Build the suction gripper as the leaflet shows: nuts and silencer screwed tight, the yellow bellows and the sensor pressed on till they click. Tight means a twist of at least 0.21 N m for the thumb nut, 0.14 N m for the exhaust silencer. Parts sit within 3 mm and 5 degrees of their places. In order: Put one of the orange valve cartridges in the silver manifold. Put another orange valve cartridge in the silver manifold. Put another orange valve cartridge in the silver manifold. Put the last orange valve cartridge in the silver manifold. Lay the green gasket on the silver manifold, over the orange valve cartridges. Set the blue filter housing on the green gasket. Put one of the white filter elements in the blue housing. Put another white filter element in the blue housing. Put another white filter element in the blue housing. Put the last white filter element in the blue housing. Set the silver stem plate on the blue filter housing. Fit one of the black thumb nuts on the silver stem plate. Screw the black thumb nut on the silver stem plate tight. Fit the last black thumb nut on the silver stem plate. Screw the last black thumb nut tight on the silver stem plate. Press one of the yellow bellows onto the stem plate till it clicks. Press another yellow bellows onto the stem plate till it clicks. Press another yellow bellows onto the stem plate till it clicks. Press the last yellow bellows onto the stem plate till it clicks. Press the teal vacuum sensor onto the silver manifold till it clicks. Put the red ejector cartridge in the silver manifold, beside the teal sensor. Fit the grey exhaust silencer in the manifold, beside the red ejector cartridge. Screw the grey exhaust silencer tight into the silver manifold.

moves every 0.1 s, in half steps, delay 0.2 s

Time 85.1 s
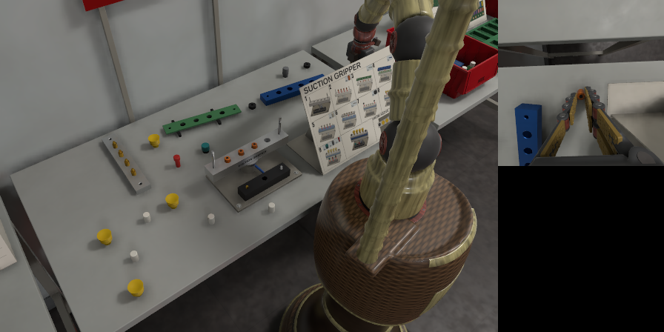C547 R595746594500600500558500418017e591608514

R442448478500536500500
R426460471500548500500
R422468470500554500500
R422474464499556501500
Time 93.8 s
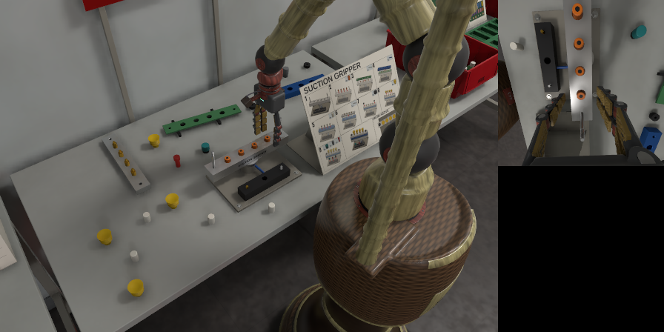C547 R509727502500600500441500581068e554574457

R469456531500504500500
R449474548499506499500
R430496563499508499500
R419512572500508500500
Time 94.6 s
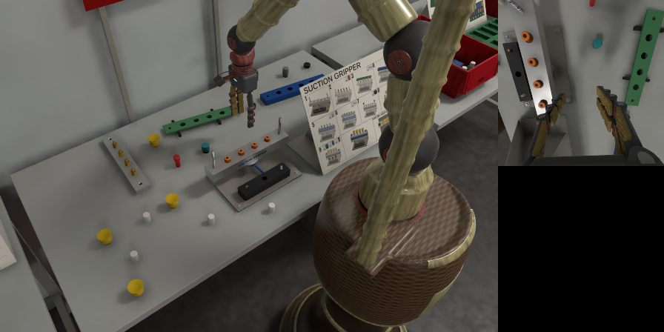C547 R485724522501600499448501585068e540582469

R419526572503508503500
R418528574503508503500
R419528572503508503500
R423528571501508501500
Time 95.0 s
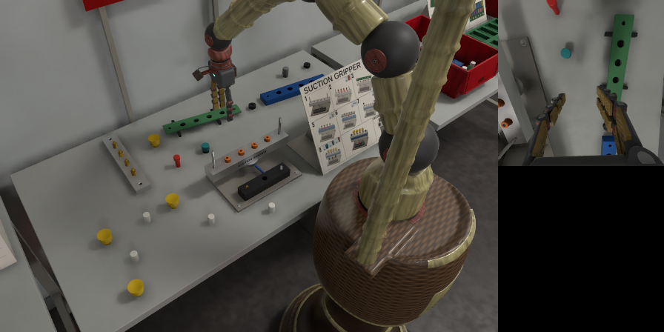C547 R468730537501600499453501588068e528596480

R431528562501506501500
R445530550503506503500
R465526533503504503500
R483520519
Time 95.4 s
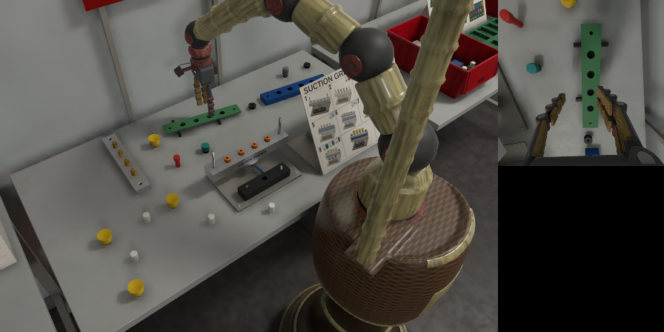C547 R453737550501600499457502590068e518612489

R495510509
R499504504
hold
hold
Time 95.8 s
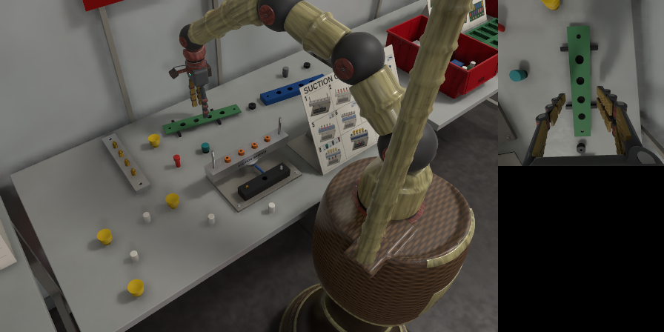C547 R450740553501600500458501591068e516616491

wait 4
R504500498500500500492
R504506498
R504520496
R504532496
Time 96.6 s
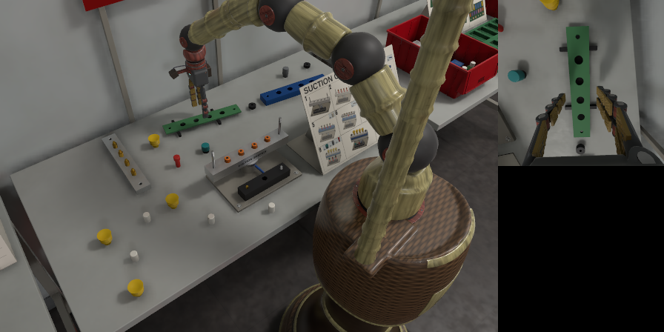C547 R450741553500600500458500591068e516617491

R504536496
R504528498
R503514500
R503506500
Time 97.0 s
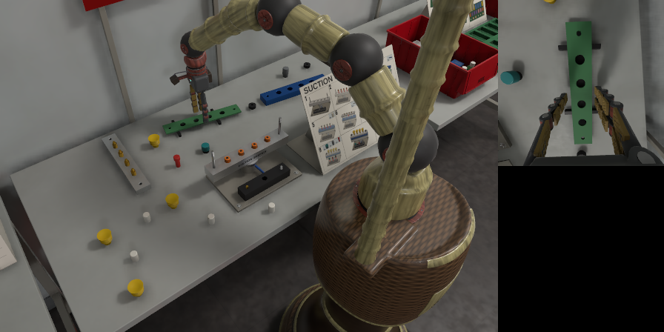C547 R450747552501600500458501591060e515620492

hold
hold
hold
R504496498500500500483
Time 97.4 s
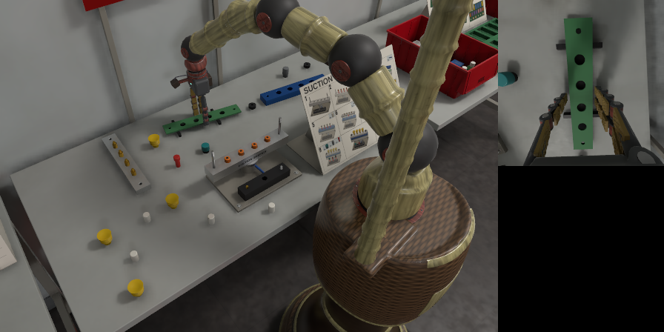C547 R450749552501600500458500591060e514621492

hold
hold
hold
hold
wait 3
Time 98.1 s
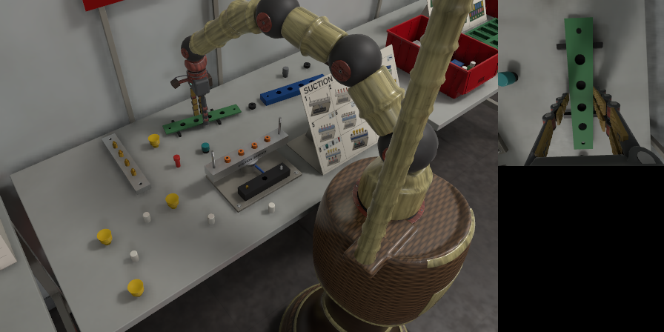C547 R450749552501600500458500591050e514621492

R503496500501500501493
R503492500
R504486498
R507464495
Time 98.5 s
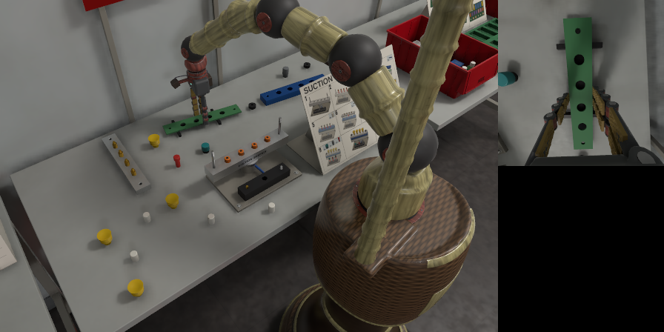C547 R450749552500600500458500591050e515621492

R512442487
R526426465500498500500
R544426440499494499500
R553428424499492499500
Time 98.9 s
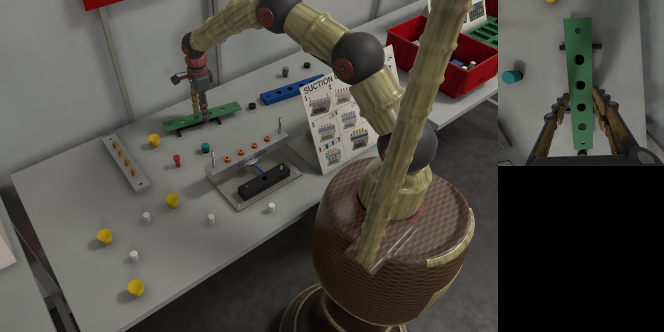C547 R451742550500600501458499591050e518612488

R556434416497492500500
R558440415497492500500
R559442416497492497500
R559442416497494497500
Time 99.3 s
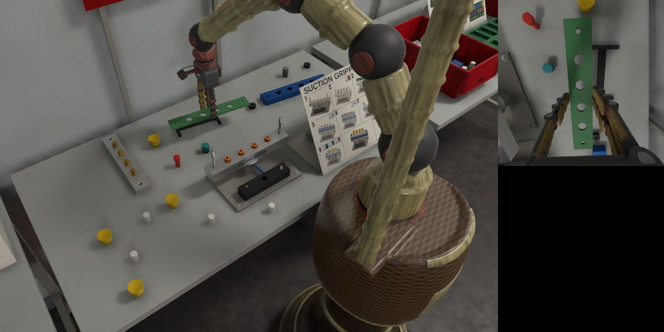C547 R462728535499600501453499588050e528593476

R559440416497494497500
R559440413499492499500
R559440413499492499500
R562442413499492499500
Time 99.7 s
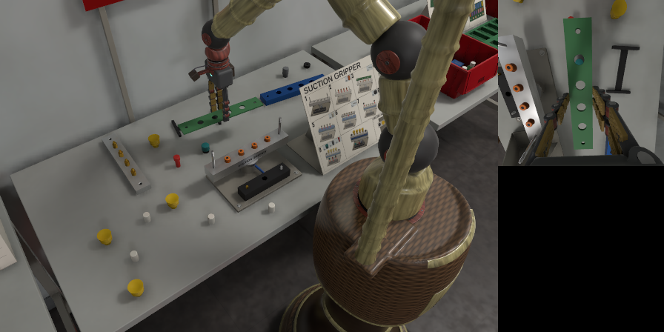C547 R474717517500600501449499586050e539579463

R561448415497492497500
R557468419497492497500
R550486427496494499500
R537504447497496500500
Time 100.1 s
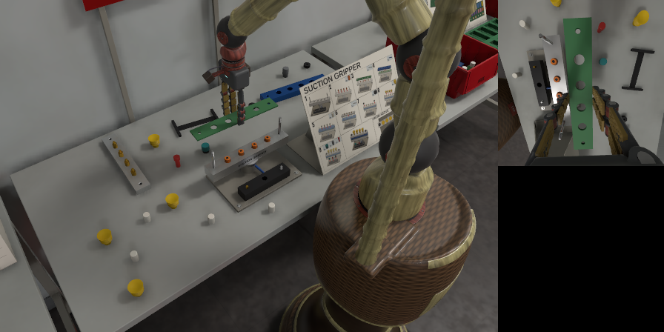C547 R486706500500600501444499583050e552569449

R522510469499496499500
R513510485
R505504494
hold
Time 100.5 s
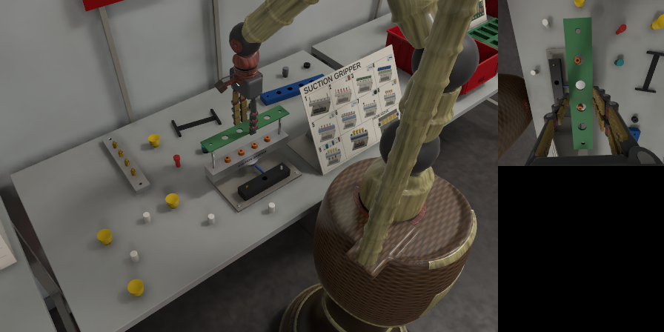C547 R493707490500600500441500581050e556568445

hold
R504496498
hold
hold
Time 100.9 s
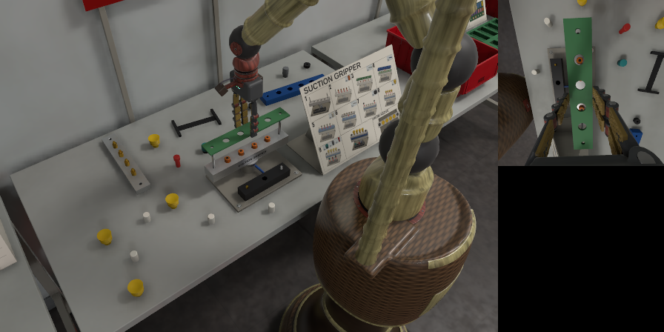C547 R493708490501600500441501581050e556568445

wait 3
R503498500
R503502500
R503508500
R503508500501500499500
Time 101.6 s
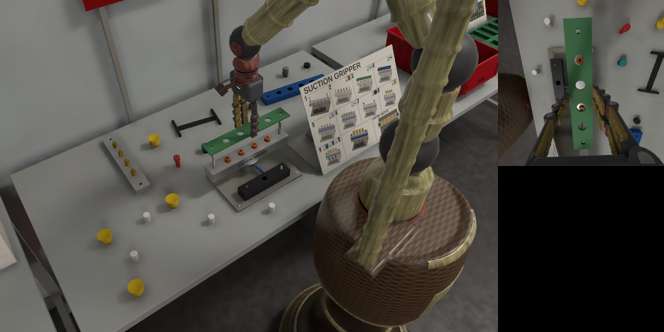C547 R493708490501600500441500581050e556568446

R503508500
R503508500
R503508500
R503508500
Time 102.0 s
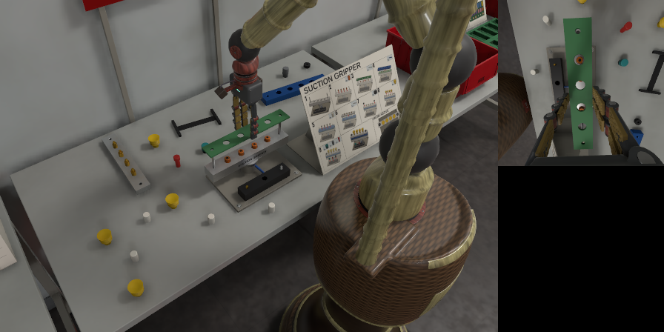C547 R493711490501600500441501581050e554569446

R503508500
R503508500
R503508500
R503508500
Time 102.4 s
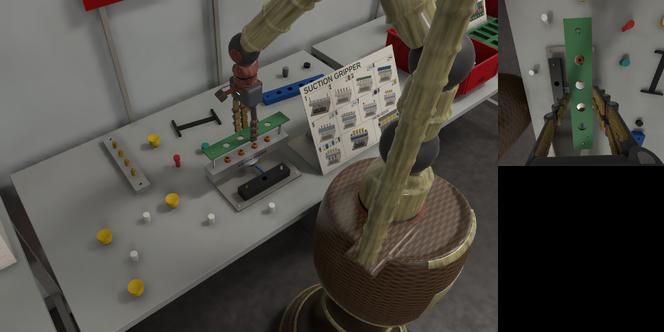C547 R493713490501600500441501581050e553570447

R503508500
R503508500
R503508500
R503508500
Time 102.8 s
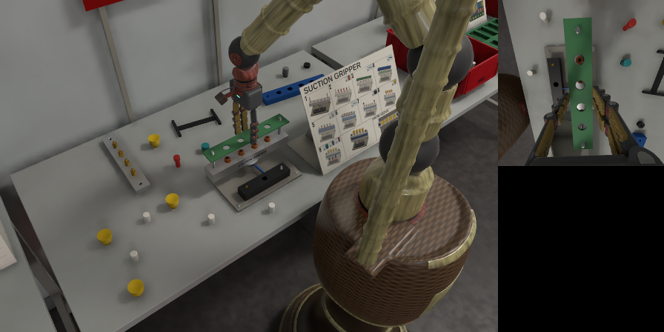C547 R493715490501600500441501581050e551571448

R503510500
R503508500
R503506500
R503506500
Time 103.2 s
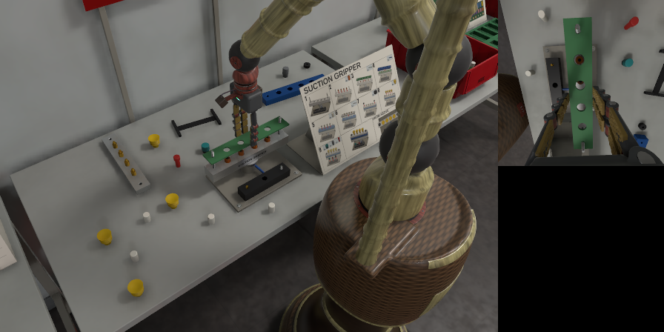C547 R493718490502600500441501581050e550572449

R503508500
R503508500
R503508500
R503508500
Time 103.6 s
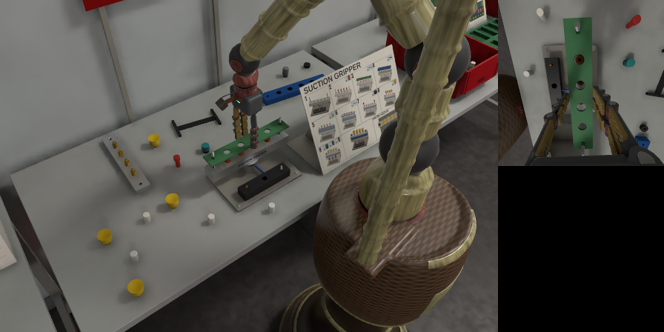C547 R493720490501600500441501581050e549573450

R503508500
R503508500
R503508500
R503508500
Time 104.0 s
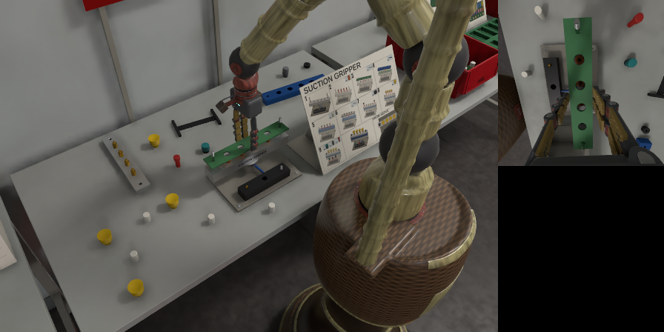C547 R493723490501600500441501581050e548574451

R503508500
R503508500
R503508500
R504508501
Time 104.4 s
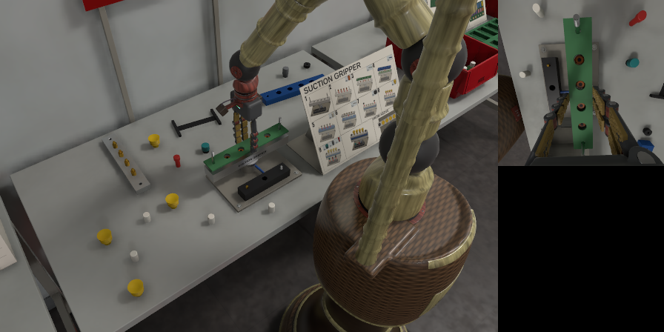C547 R493725490501600500441501581050e546575452

R504508501
R503508500
R503506500
hold
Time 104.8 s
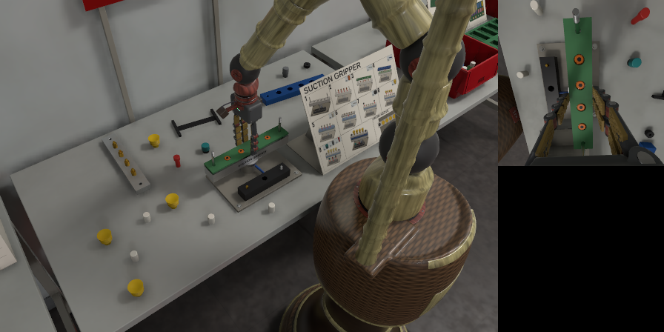C547 R493728490501600500441500581050e545576453

hold
R504496498
hold
hold
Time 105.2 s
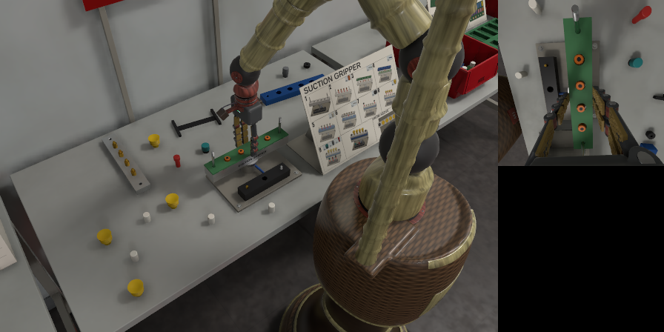C547 R493728490501600500441500581050e545576453

R503496500499500501518
hold
hold
R503498500
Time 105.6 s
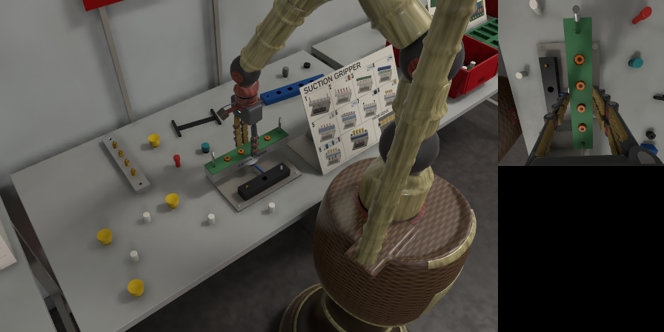C547 R493728490501600500441501581050e545576453

hold
hold
R503496500
R503494500
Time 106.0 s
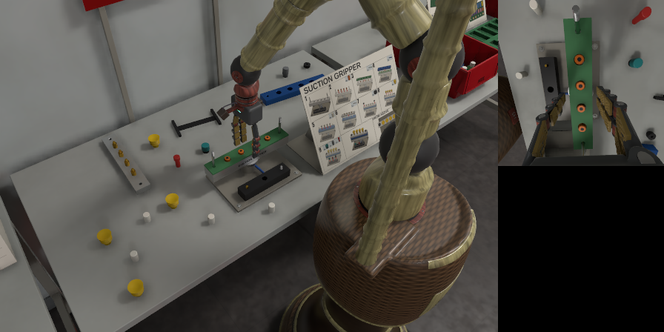C547 R493728490501600500441501581068e545576453

R504488501
R506472505
R508456515
R516456539501502501500
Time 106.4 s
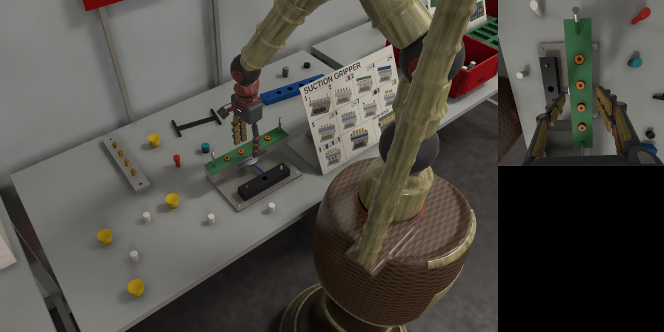C547 R493726490501600500441501581068e546575452

R528466565500504500500
R533484589
R532494602501504499500
R530502607501504499500
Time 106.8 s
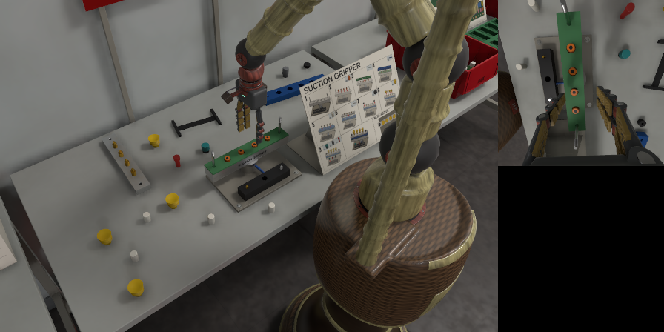C547 R497720502500600500443500582068e551573456

R530504607501504499500
R530510607501504499500
R528514606503504500500
R527516605503504500500
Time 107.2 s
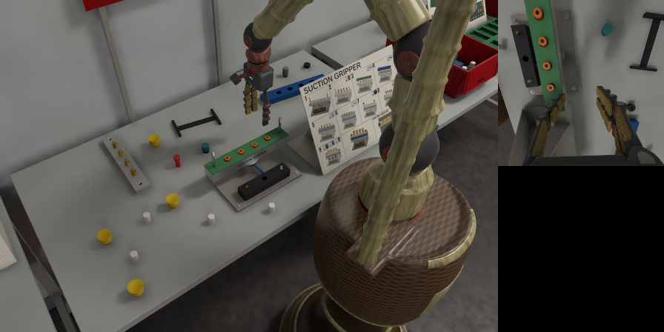C547 R503721524501600499445501584068e550578468

R527516605501504501500
R530516605501504501500
R531516606503504500500
R534516603503504500500
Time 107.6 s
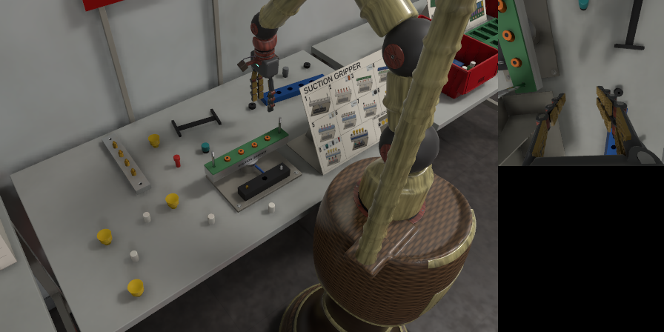C547 R508725546500600499448501585068e550585481

R538516601503504500500
R543516598503504500500
R549516595503504500500
R556518591503504500500
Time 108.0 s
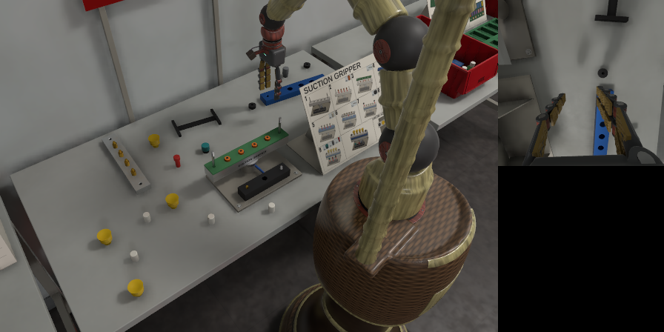C547 R515729568500600499450501587068e552594494

R563516589503504500500
R568516583503504500500
R572516576503504500500
R567520560
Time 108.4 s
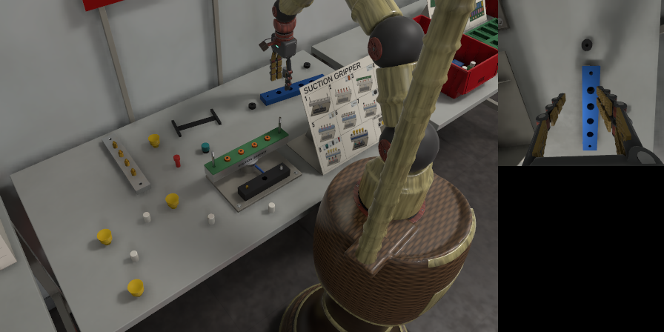C547 R528733587500600499452501588068e557603506

R556522545503502500500
R537522528
R522516514
R509510502
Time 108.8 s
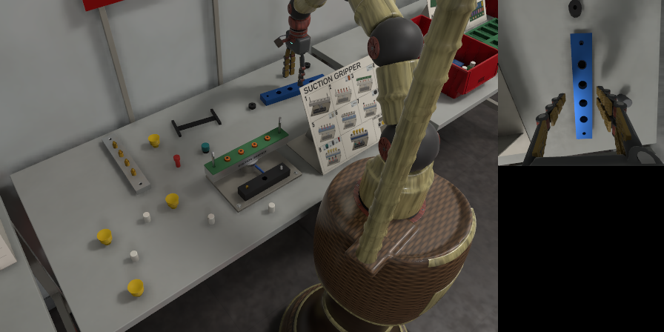C547 R539738598500600500454500589068e563610513

R503502500
hold
hold
hold
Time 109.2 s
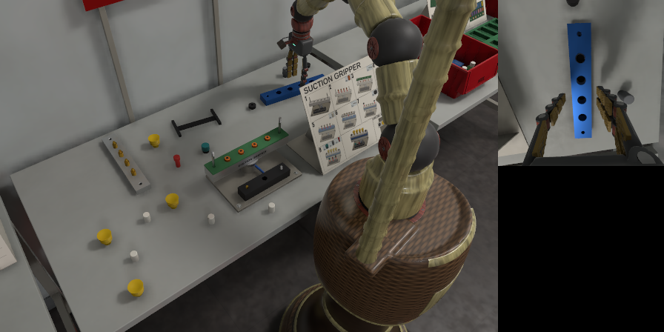C547 R540740598500600500454500589068e563611514

hold
hold
R498496493
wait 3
R498498496500500500492
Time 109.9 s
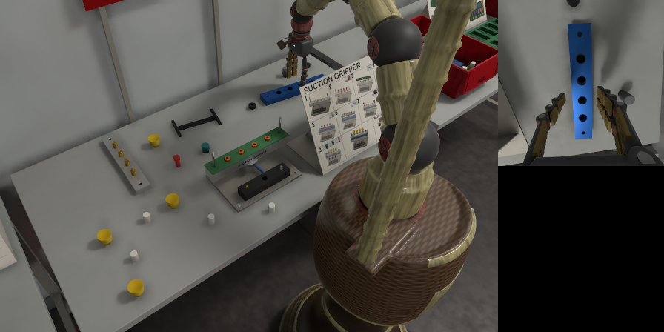C547 R540740598500600500454500589068e563611514

R497506495
R496522496
R496538496
R496542496
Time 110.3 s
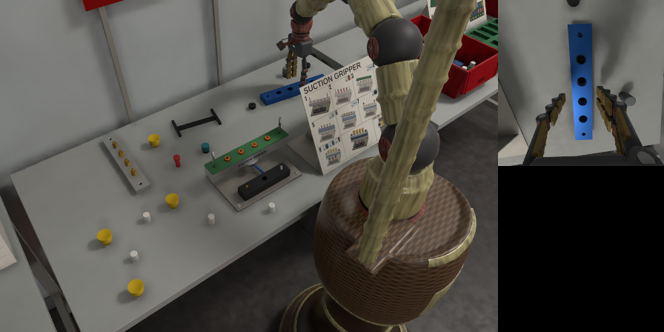C547 R540742598500600500454500589068e562612514

R498536496
R500520497
R501508496
R500498497
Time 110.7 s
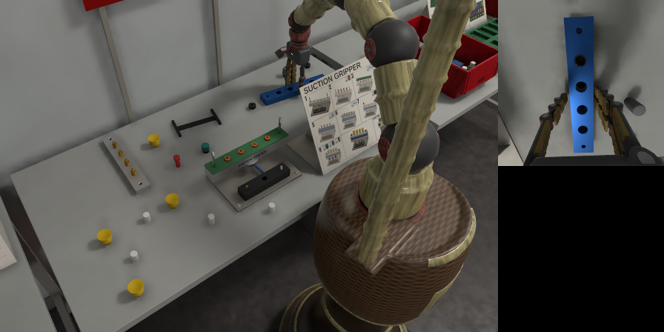C547 R539750598500600500454500589060e562617516

hold
hold
R500496497500502500479
hold
R500496497500500500500
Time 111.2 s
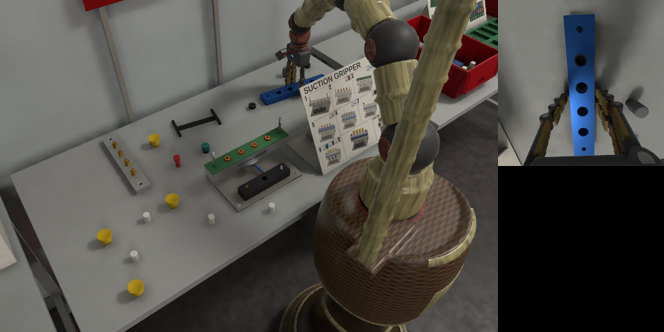C547 R539751598500600500454500589060e562617516

hold
hold
hold
hold
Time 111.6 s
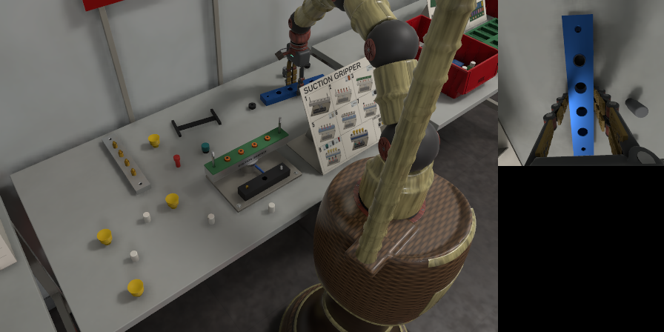C547 R539751598500600500454500589050e562617517

hold
R501494496
R501492496
R498478493
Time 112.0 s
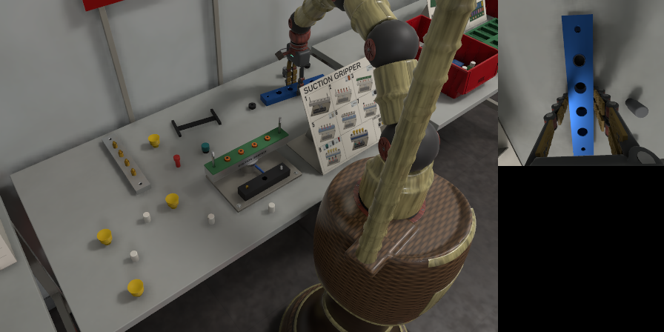C547 R539751598500600500454500589050e562617516

R495456490
R487436475
R475430448500498500500
R461436424500496500500
